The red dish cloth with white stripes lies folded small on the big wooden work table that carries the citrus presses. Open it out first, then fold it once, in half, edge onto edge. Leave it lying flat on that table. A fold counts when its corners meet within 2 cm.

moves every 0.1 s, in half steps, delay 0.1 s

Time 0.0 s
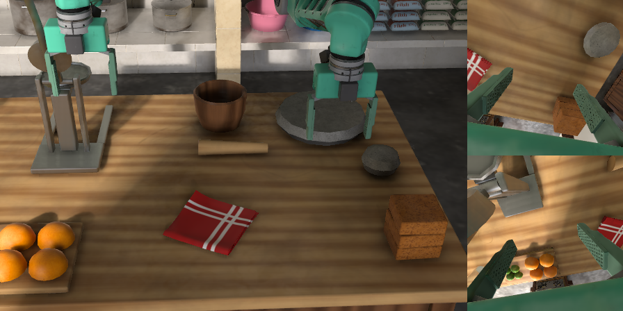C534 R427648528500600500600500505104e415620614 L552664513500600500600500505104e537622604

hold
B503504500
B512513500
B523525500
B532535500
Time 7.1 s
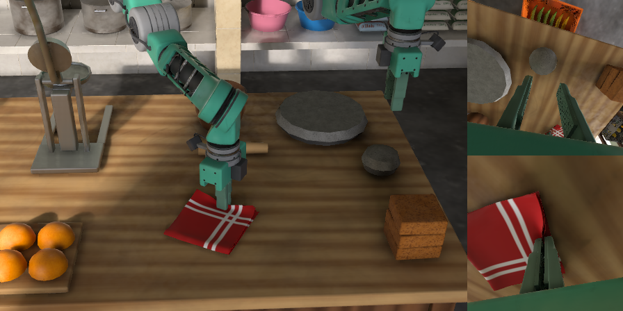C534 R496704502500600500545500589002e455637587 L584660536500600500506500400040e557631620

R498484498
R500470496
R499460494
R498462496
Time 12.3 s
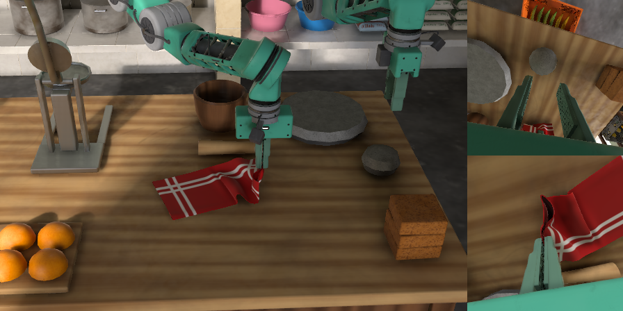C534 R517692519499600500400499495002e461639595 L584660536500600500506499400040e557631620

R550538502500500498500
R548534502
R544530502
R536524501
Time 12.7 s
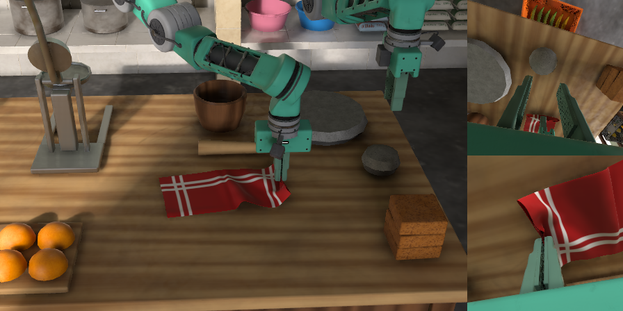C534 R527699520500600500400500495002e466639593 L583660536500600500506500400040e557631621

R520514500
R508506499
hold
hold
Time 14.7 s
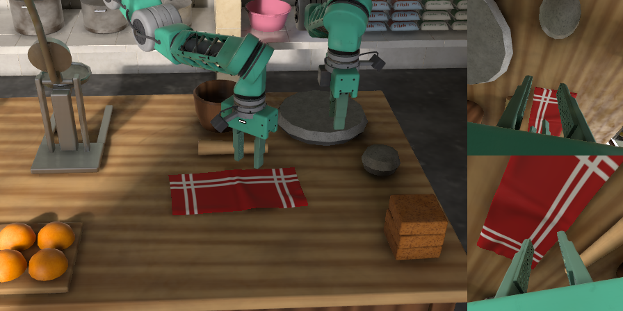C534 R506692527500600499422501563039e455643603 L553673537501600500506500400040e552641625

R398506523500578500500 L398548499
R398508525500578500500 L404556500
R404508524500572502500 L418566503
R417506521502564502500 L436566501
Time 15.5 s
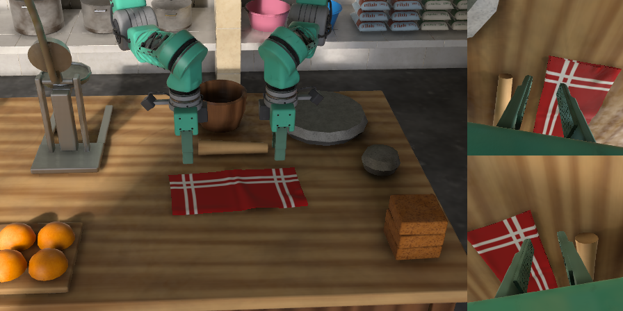C534 R475693535501600500494500600039e439651619 L525693537500600500506500400040e548651626

hold
hold
R500500500 L500502500
R498502496 L502506498
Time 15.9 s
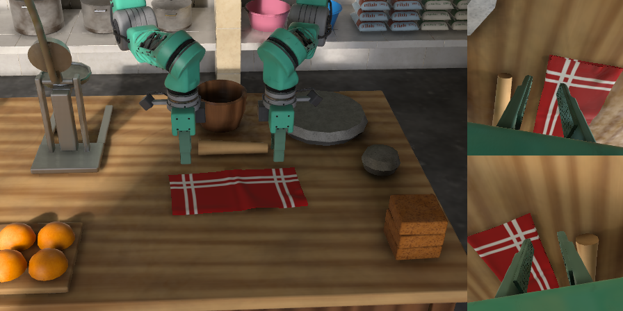C534 R475693535500600500495500600039e439651620 L525693537500600500506500400040e548651626

R493510489500498500500 L508512497500498500500
R488520481500494500500 L516522495502494500500
R484528471500492500500 L521530490500492500500
R484530471500492500500 L521534488500492500500
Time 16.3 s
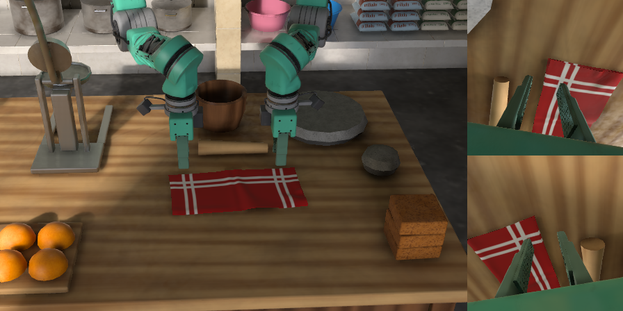C534 R473696532500600500493500600039e439652619 L526696536500600500508500400040e548652626

R486530479500494500500 L515530493
R493526489 L508526497500496500500
R498522496 L504522500
R500516498 L502516500
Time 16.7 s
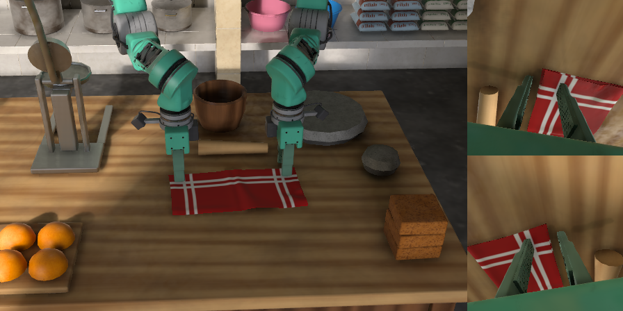C534 R471701528500600500489500599039e439653616 L529702535500600500511500401040e548654626

R500510500 L500508500
hold
L500506502
R498504502500500500493 L500506502502500500493
hold
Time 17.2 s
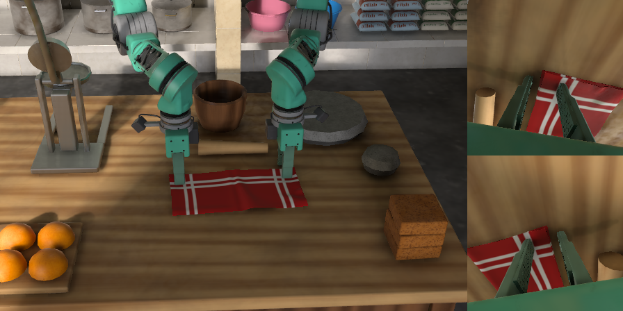C534 R471703528500600500489500599039e439653616 L529702535500600499512499401039e548654626

hold
R500504502 L500508502
hold
hold
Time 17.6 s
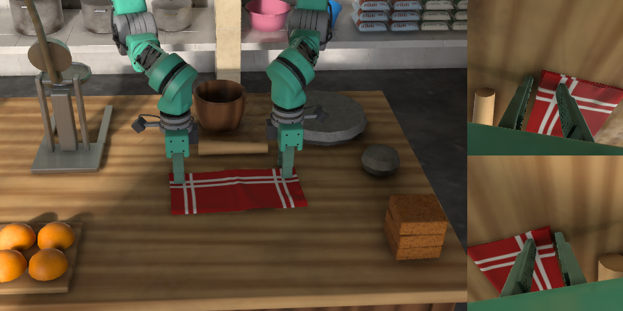C534 R471703528500600500489500599032e439653617 L529703534500600500512500401036e548654626

R500502502500500500494 L500506504502502500493
R500504500
R500504500500500500491 L500506502500500502490
R500504500 L500506502
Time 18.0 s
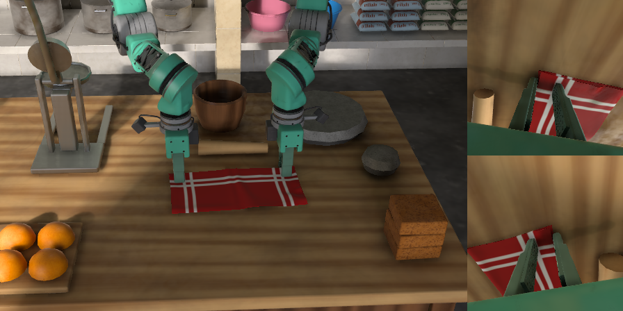C534 R471703528500600500489500599026e439653617 L529703534501600500511500401025e548654626

R500504500500500500490 L500506502500500500490
R500504500 L500508502
R500506500502500500493 L500508502502500500493
R500506500 L500508502
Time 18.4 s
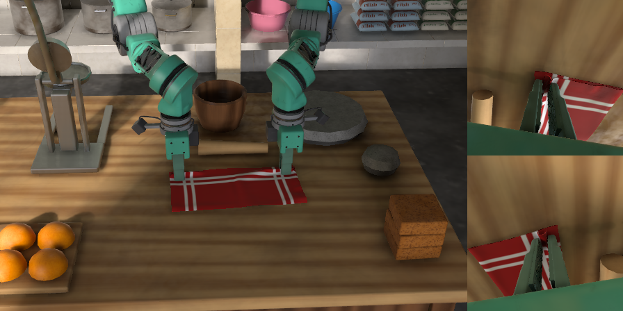C534 R471704528500600499489501599011e439654616 L529704534500600499511499401011e548655626

R498506502 L500510502
hold
hold
R498506502
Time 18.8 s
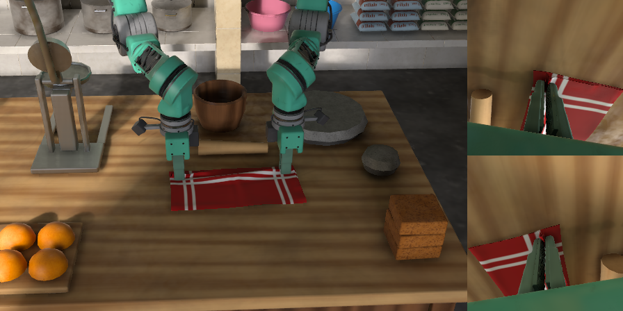C534 R471704528501600500489500599005e439653616 L529704534500600500511500401006e548654626

L500510504500500500490
R498506502500500502500
hold
hold
R498506504500500500495
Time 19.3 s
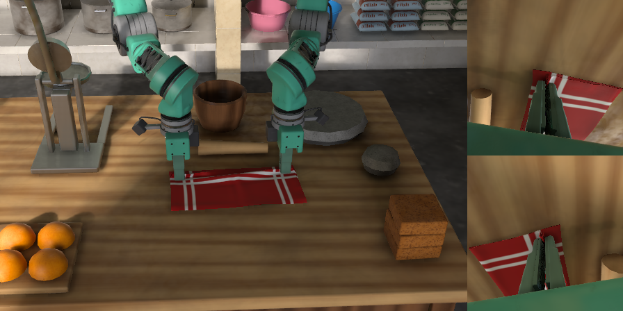C534 R471704527500600500489500599004e439653616 L529703534500600499511499401002e548655626

hold
hold
hold
hold
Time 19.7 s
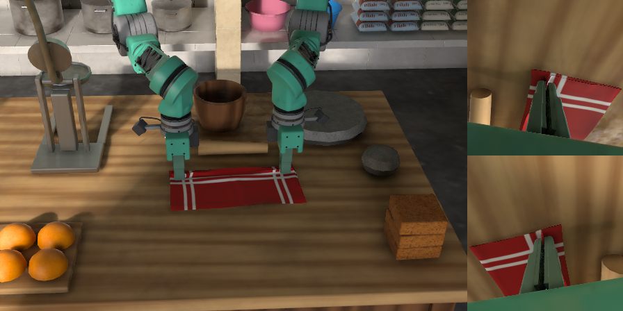C534 R471704528500600499489501599002e439654616 L529703534500600499511499401002e548655626

hold
R498502502 L501510506
R500490498 L502498502
R499476492 L502484496
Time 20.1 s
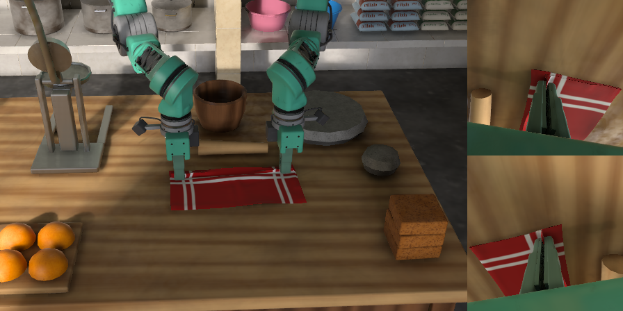C534 R471704528500600500489500599002e439654616 L529703534500600499511499401002e548655626

R501464486 L503470488
R500462482 L502462482
R501474488 L501474488
R500490496 L500488496
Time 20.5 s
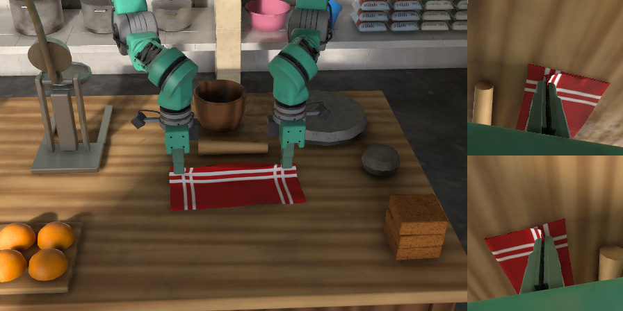C534 R471698525500600500489500599002e440652614 L530698531500600500511500401002e548653623

hold
hold
hold
R501486492 L501488492
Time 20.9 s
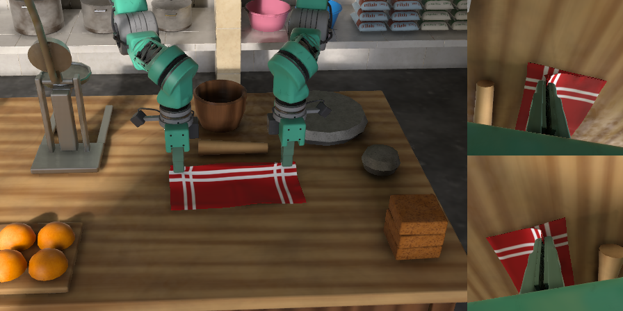C534 R471697525500600500489500599002e440651613 L529697531500600500511500401002e548653623

R503470484 L503472484
R503444468 L505444465
R504428455498500500500 L506426453
R507418437 L506416433498500498500
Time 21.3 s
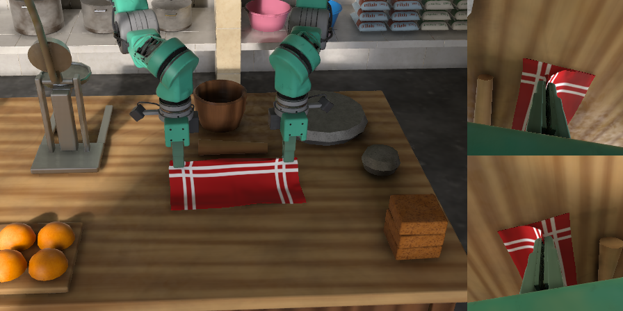C534 R472690521500600500489500599002e441649610 L530691527500600500511500401002e547651619

R509420419498500500500 L509420417496500498500
R512438401496500500500 L512438399
R513460389494500501500 L515460388494500501500
R513492387494500499500 L515492386
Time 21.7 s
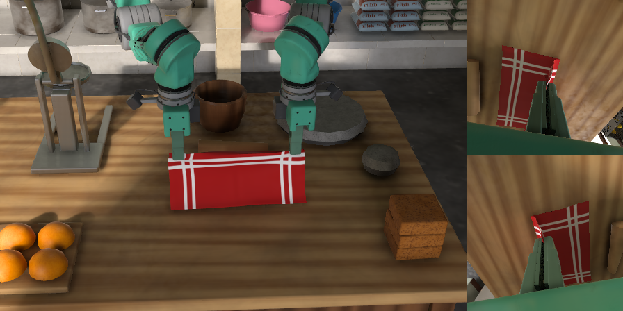C534 R474677505500600498489502599002e445640595 L532677511500600498511498401002e546642604

R511518389494500499500 L513518389494500499500
R511544397494500499500 L511544395494500499500
R510558405 L510558403
R509562421494500499500 L509562419494500501500
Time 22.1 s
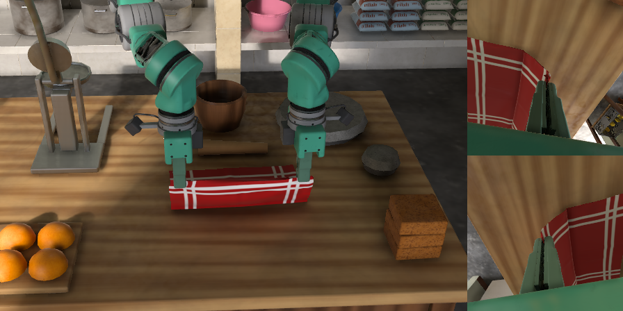C534 R476680484500600496489504599002e449633579 L534681490501600496511496401002e545636587

R506560433 L508558431494500501500
R506554447 L505556445
R504552457 L504554457
R505548467 L503548468
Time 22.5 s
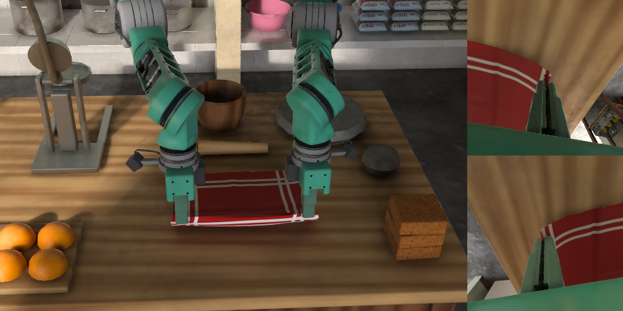C534 R477691472500600494489506599002e451627568 L536691478501600494511494401002e545631576

R504540476 L504540476
R501526488 L501526486
R500512496
hold
